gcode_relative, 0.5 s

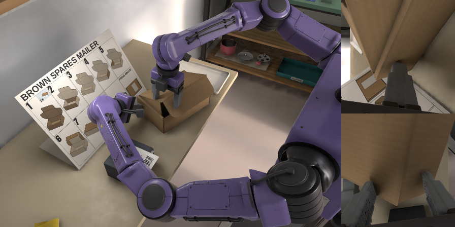R 526 73 139, 7 0 -100, -99 -10 -7, 71. L 640 102 63, 9 -78 -62, -7 62 -78, 0. Base. Camera 105 604 794, 41 -54 -73, -81 -59 -2

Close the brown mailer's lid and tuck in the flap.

T1 G91 G1 X-12.9 Y-1.2 Z-21.8 A0.9 B-11.0 C-0.1 S70.1
